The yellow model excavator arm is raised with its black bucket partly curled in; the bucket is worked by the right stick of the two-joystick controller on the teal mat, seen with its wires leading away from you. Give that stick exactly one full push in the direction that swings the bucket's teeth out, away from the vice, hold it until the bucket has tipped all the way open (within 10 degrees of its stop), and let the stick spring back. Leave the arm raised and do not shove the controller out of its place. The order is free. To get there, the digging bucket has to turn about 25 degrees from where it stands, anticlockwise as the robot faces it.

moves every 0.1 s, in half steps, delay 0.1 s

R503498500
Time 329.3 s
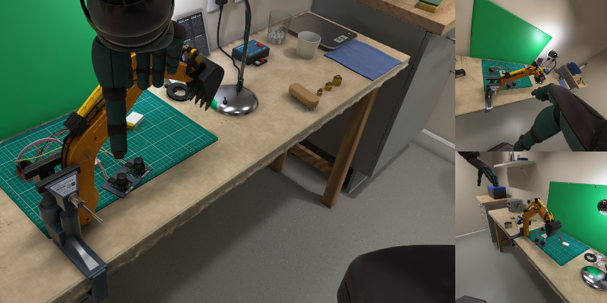C540 R480576345500600500496500600096t515488623i521606624m504606625r487607622l472604602e568494316

Rt507504501i500503499m500501500
Rt537527501i501509496m500509499r500504499
Rt558557487i503525486m500522495r499513495l497504497
Rt550582467i505530479m500539482r497528485l494509493
Rt510587453i505528478m500535479r496531480l490516486
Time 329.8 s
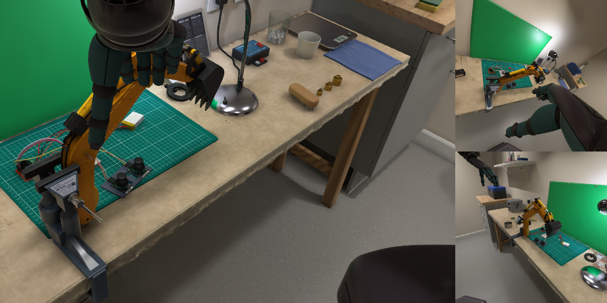C540 R480576345500600500496500600082t565525619i523621617m504623623r487616619l471605602e568494316

Rt485561464i503516485r496521484l491516485
Ri501505495l494508492
Rt489510494i498497503m501500500r499502498
Rt496494505i493473521m500479515r500489509l499499501
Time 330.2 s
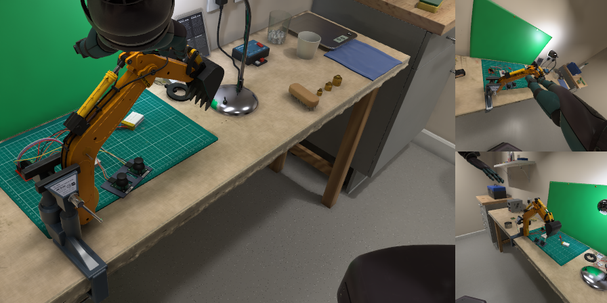C540 R480576345500600500496500600031t561600577i527641600m504651604r483642600l462619591e568494316

Rt492479512i491441528m500425517r503447521l502477512
Rt482464511i493421519m501399482r506409498l510438506
Rt470456500i497438506m502421455r507415458l515425477
Rt473465493m502467455r504453450l512449457
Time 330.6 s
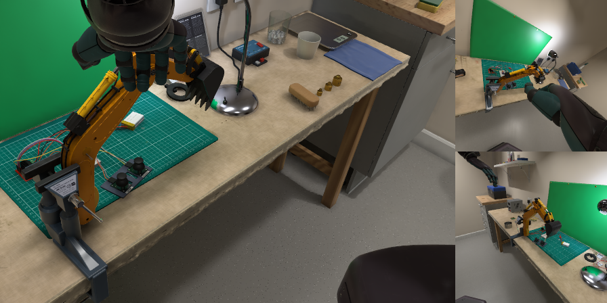C540 R480576345500600500496500600000t546575589i516572629m505558608r487566613l468572604e568494316

Rt481477493i500489498r502489469l508482466
Rt493491498i500498499r500499491
Rt498498499i500497499r500500495l501500495
R501502499t498498499i501495499l500501496
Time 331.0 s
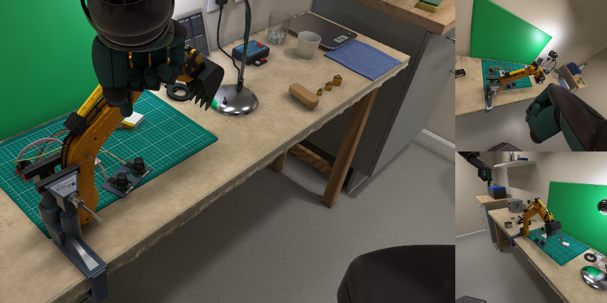C540 R480576345500600500496500600000t523546582i517552626m506543575r490540569l478538563e568494316

R499508501497498500500i500497499
R496520504496494499500i500496499r500500499
R492534511493488499500i500499500
R489550514490482499500
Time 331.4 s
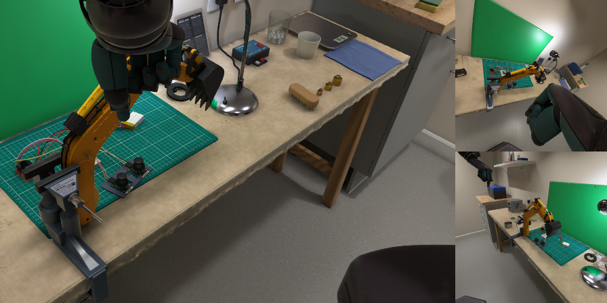C540 R480578345501600498494502600000t521544580i517547624m506543575r490540566l478539560e567494316

R485566519486478497500
R482578522484472499500e469510515
R481590526483468500500e464514518
R482598530483466503500e461516520
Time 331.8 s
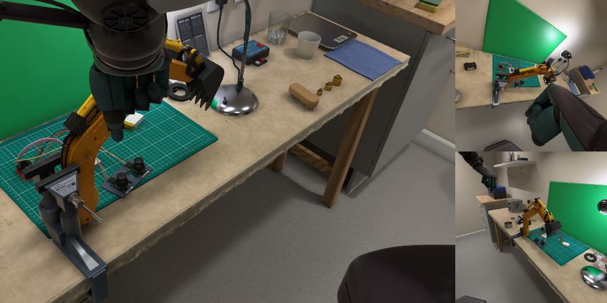C540 R477590348503600491480510597000t521544580i517547624m506543575r490540566l478539560e562496319

R486604534480464506500e458518529
R489608540482462510500e457522533
R494608544485462513500e455524538
R501608548489464517500e455528540
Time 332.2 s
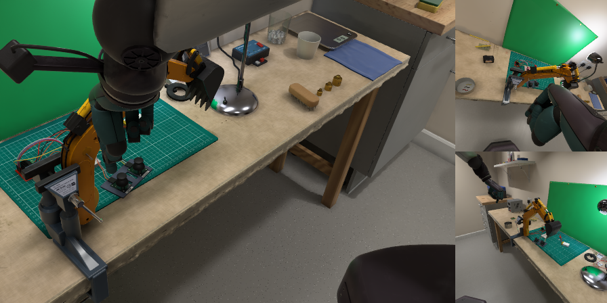C540 R474607353503598480459519589000t521544581i517547624m506543575r490540566l478539560e555500324

R507604554493466521500e457530545
R514598558500468525500e460534547
R521590565506470528500e461536549
R529582570512474528500e463538550
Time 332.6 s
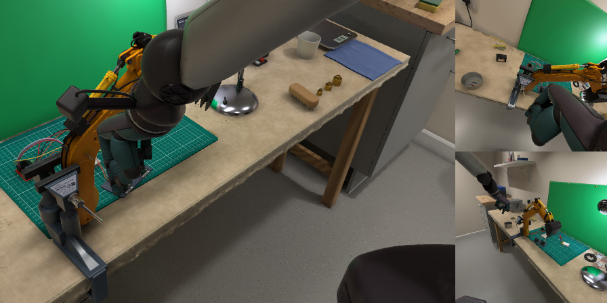C540 R474627364495597477438515577000t521544581i517547624m506543575r490540566l478539560e548505332

R537572574517478528500e464538552
R547562578524482526500e468540550
R552552578529486525500e471540550
R558544575533490521500e475540549
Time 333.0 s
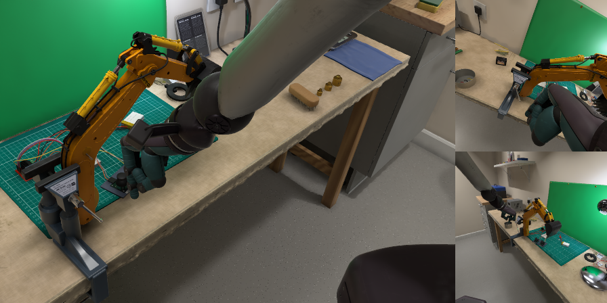C540 R479637375484598486429499570000t521544581i517547624m506543575r490540566l478539560e543511341

R562534571536494518500e480538547
R563526567536496515500e484538543
R562520560534498511500e486534537
R559514551531500508500e489532534
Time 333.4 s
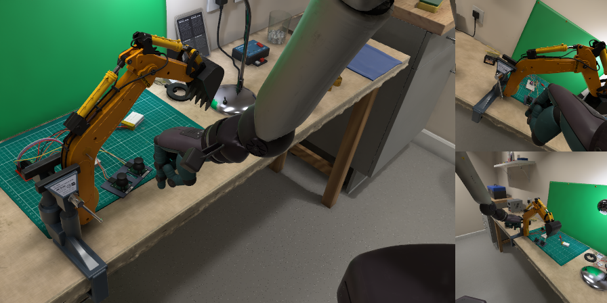C540 R489643388474597504427478565000t521544581i517547624m506543575r490540566l478539560e540518349

R553510543528500505500e491526530
R547506535524502504500e493522524
R536504526520500502500e495518517
R526500517513500501500e497512511
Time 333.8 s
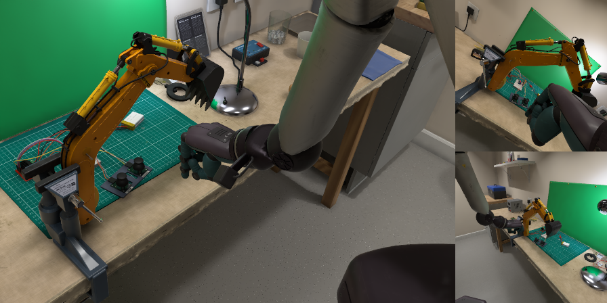C540 R497645396471594519428466560000t521544581i517547624m506543575r490540566l478539560e539521353

R514500508e497506506
Re497502503
hold
hold
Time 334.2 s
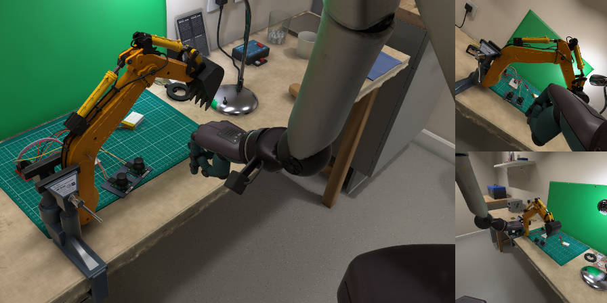C540 R500645398471593523428463559000t521544581i517547624m506543575r490540566l478539560e539522354

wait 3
R503496497
hold
hold
R503498497
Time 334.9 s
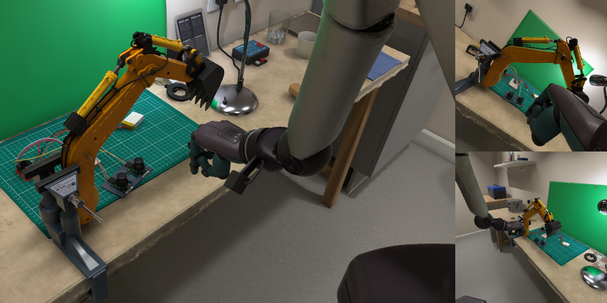C540 R500645398471593523428463559000t521544581i517547624m506543575r490540566l478539560e539522354

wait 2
R499500501
R497504506
R489512514
R485518521
R476524530
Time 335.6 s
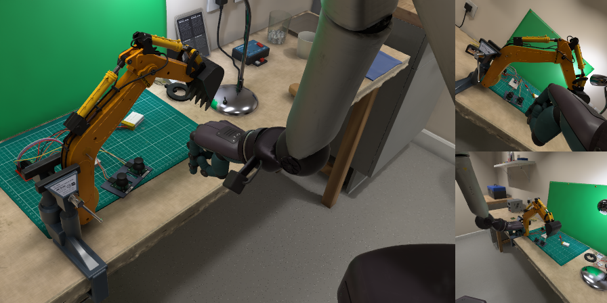C540 R498647400471593523428463559000t521544581i517547624m506543575r490540566l478539560e538524355

R471530536
R465534542
R464538546
R463540547
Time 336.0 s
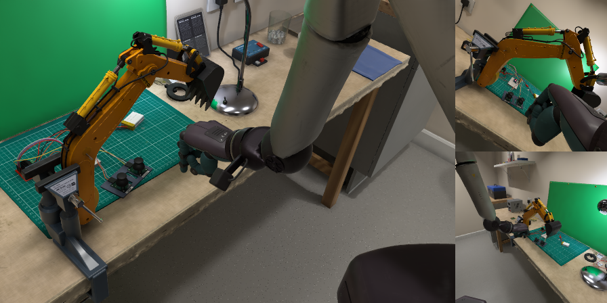C540 R493652406471593523428463559000t521544581i517547624m506543575r490540566l478539560e535531359

R461540549
R461540549
R461540549
R464540546
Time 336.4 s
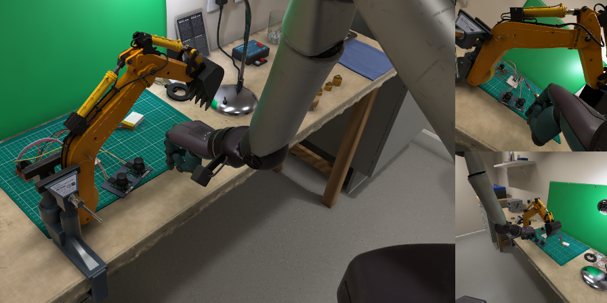C540 R486659415471593523428463559000t521544581i517547624m506543575r490540566l478539560e533539364

R467538543
R471532536
R476526530
R482516522
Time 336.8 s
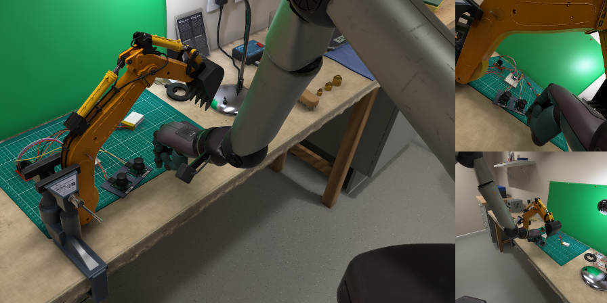C540 R480666422471593523428463559000t521544581i517547624m506543575r490540566l478539560e531547368

R488508516
R494504509
hold
hold
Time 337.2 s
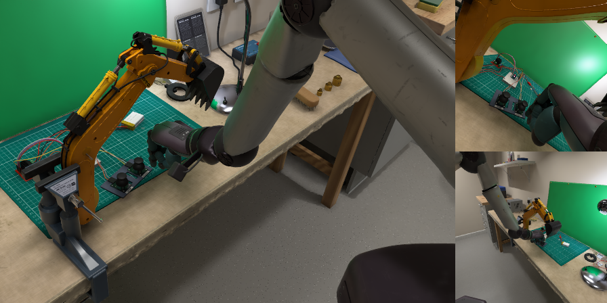C540 R478668425471593523428463559000t521544581i517547624m506543575r490540566l478539560e531549369

hold
R500498500
R496500501
R492504503
R486506503
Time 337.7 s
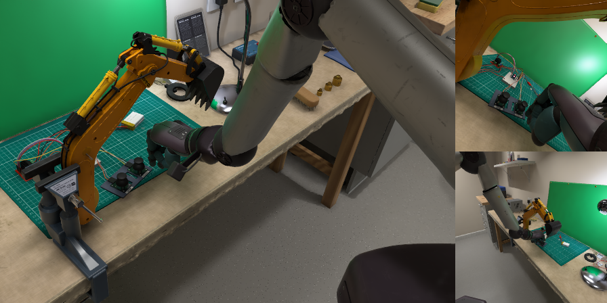C540 R477668426471593523428463559000t521544581i517547624m506543575r490540566l478539560e531550369

R485506505
R485506505
R486502506
R489502503
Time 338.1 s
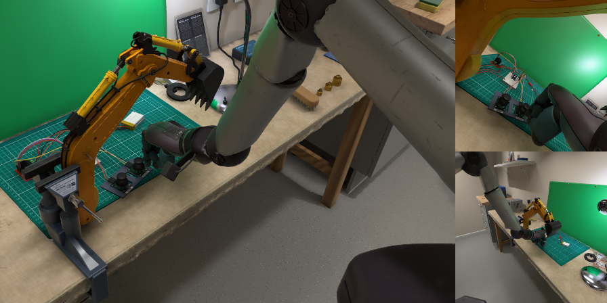C540 R474670427471593523428463559000t521544581i517547624m506543575r490540566l478539560e530552369

hold
hold
R501498499
hold
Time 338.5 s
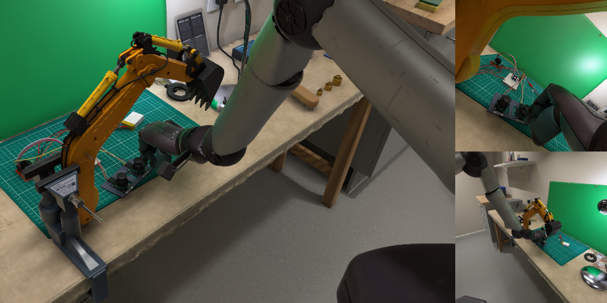C540 R473670427471593523428463559000t521544581i517547624m506543575r490540566l478539560e530553369

hold
R500498500
hold
R499498501
hold
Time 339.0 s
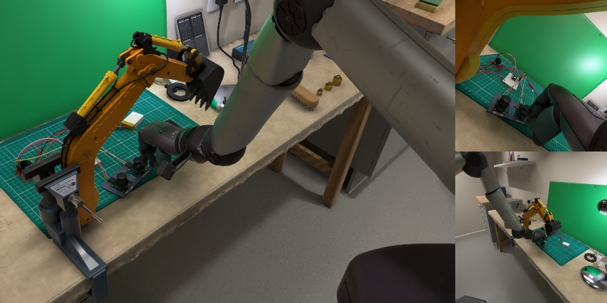C540 R473670427471593523428463559000t521544581i517547624m506543575r490540566l478539560e530553369

hold
R500498500
Ri500502501
hold
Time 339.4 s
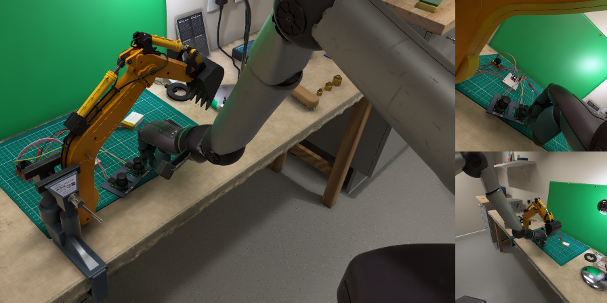C540 R473670428471593523428463559000t521544581i517547624m506543575r490540566l478539560e530553369

hold
Ri499502501
hold
R500498500
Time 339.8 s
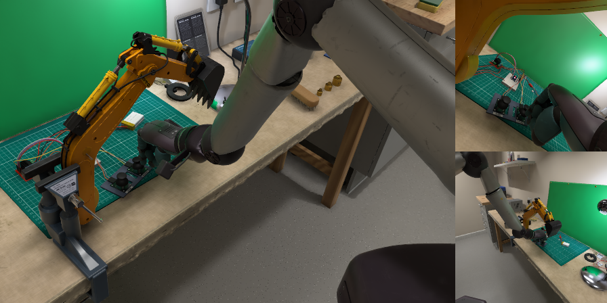C540 R473670428471593523428463559000t521544581i517548625m506543575r490540566l478539560e530553369

R499496501i500501500
R496496501i500501500
R496496501
hold
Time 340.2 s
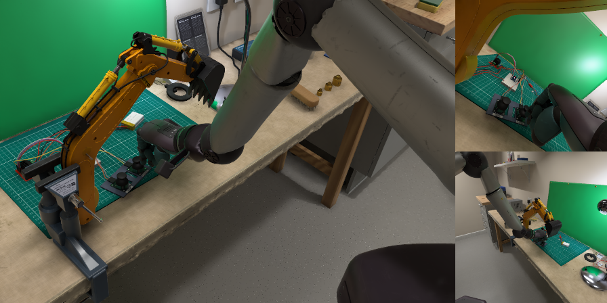C540 R472670428471593523428463559000t521544580i518545624m506543575r490540566l478539560e530553369

R499498499
hold
hold
R501498499
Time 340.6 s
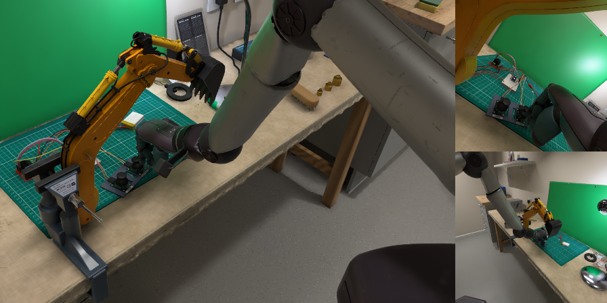C540 R472670428471593523428463559000t521544580i518545624m506543575r490540566l478539560e530553369

Ri499504501
hold
hold
Ri499505502
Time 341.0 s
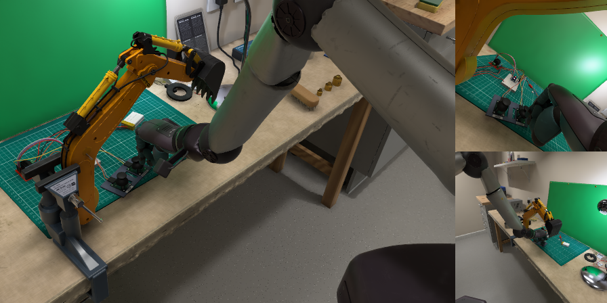C540 R472670428471593523428463559000t521544580i518545624m506543575r490540566l478539560e530553369

hold
Ri499505502
Ri499505501
hold
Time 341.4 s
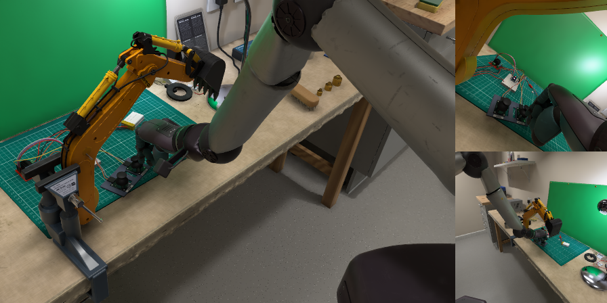C540 R472670428471593523428463559000t521544580i517549625m506543575r490540566l478539560e530553369

Ri499504501
Ri500501501
hold
Ri500499500
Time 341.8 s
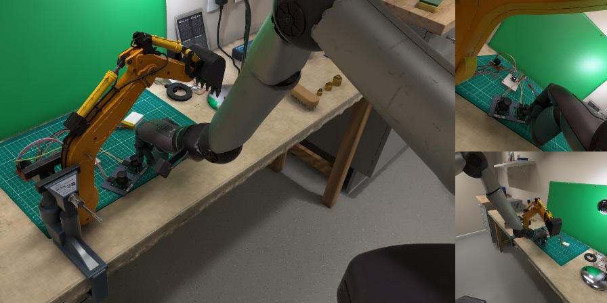C540 R472670428471593523428463559000t521544580i517551626m506543575r490540566l478539560e530553369

Ri500498499
Ri499500500
Ri500499500
Ri500499500
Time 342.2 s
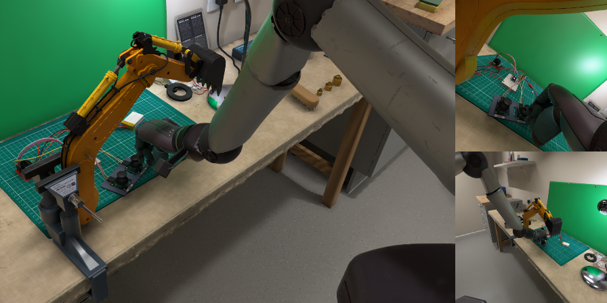C540 R472670428471593523428463559000t521544580i517550625m506543575r490540566l478539560e530553369

hold
hold
Ri500499500
hold
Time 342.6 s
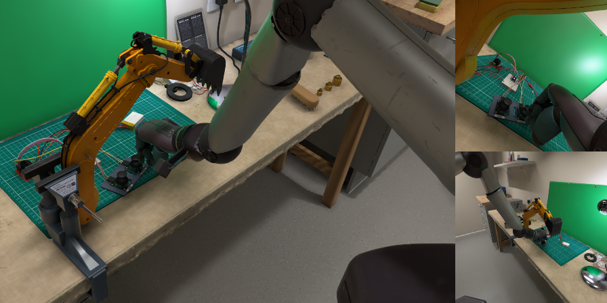C540 R472670428471593523428463559000t521544580i517548625m506543575r490540566l478539560e530553369

R501496499
R501494499
R504492499
R504488499
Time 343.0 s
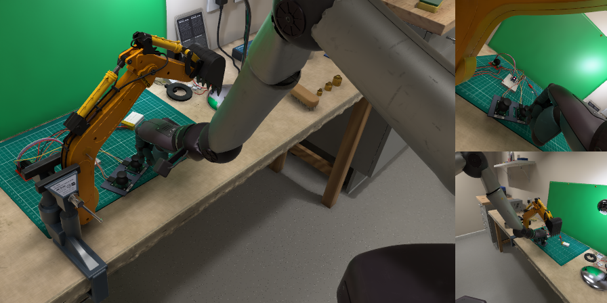C540 R472669428471593523428463559000t521544580i517548624m506543575r490540566l478539560e530553369

R503486500
R496484501
R492486506
R487490507
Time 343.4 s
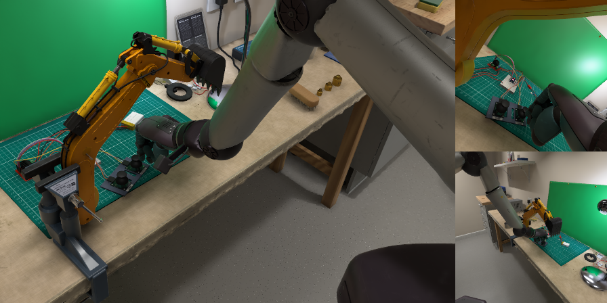C540 R471667429471593523428463559000t521544580i517548624m506543575r490540566l478539560e530551369

R486494509
R486496509
R487498507
R492500506
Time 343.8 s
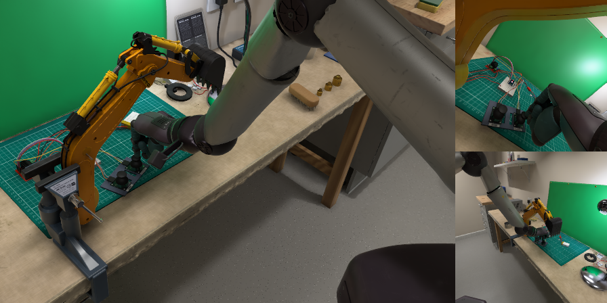C540 R468667431471593523428463559000t521544580i517548624m506543575r490540566l478539560e530552369

R496502504
R499500501
hold
hold
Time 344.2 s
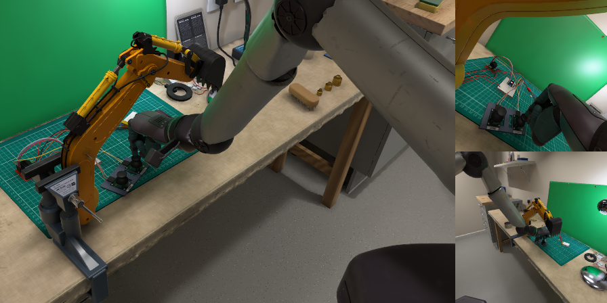C540 R468667431471593523428463559000t521544580i517548624m506543575r490540566l478539560e530553369

R501500499
R501502499
R501504499
R501504499
R500502500
hold
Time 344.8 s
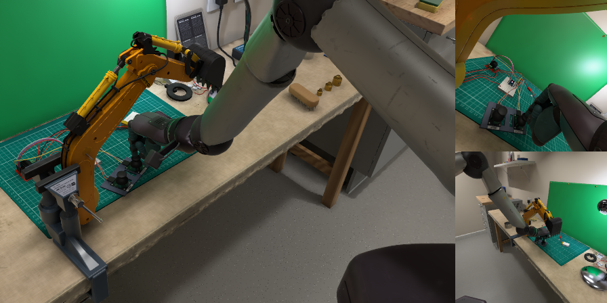C540 R467668431471593523428463559000t521544580i517548624m506543575r490540566l478539560e530554369

R499500499
hold
hold
hold
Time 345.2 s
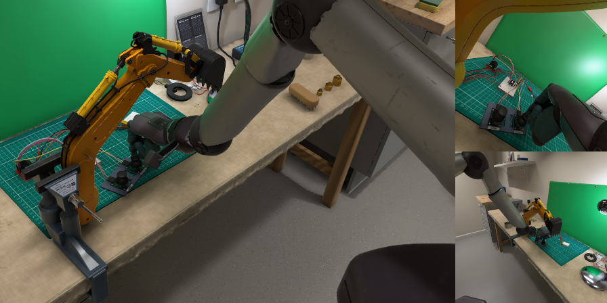C540 R467668431471593523428463559000t521544580i517548624m506543575r490540566l478539560e529554369

R500500500
R499500501
R497500500
R497500500
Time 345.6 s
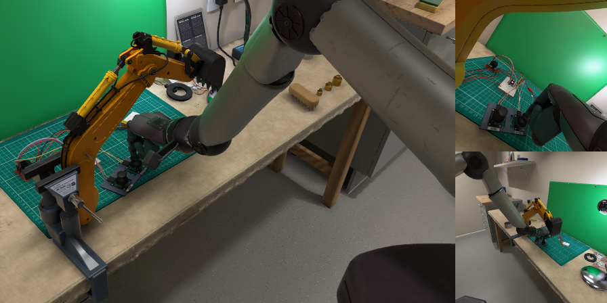C540 R467668432471593523428463559000t521544580i517548624m506543575r490540566l478539560e529555369

R496500499
R496502501i500499500
hold
R500500500
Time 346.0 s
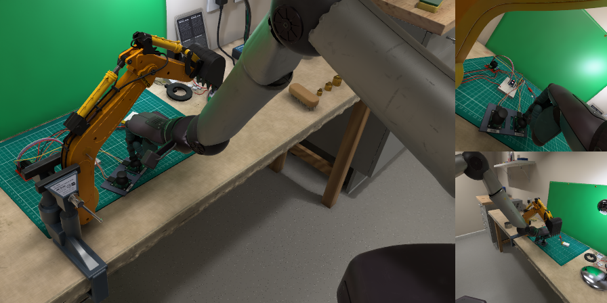C540 R466669432471593523428463559000t521544580i517547624m506543575r490540566l478539560e529555369

Ri500501500
hold
hold
R501500499
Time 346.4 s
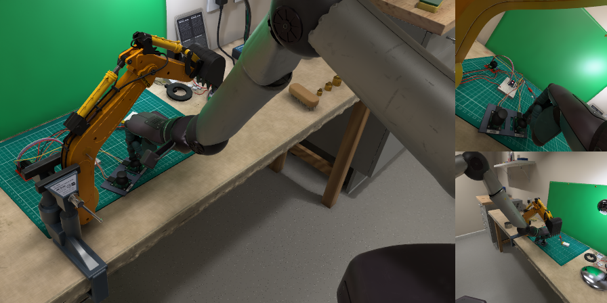C540 R466669432471593523428463559000t521544580i518546624m506543575r490540566l478539560e529555369

R499502499
R497502500i499503501
R497502500
R497502500i499503501
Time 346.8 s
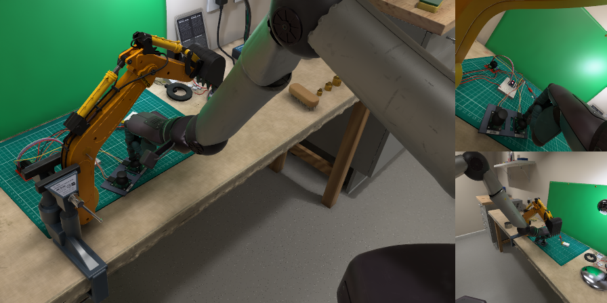C540 R465669432471593523428463559000t521544580i517546624m506543575r490540566l478539560e529556370

Ri499503501
hold
R500500497
hold
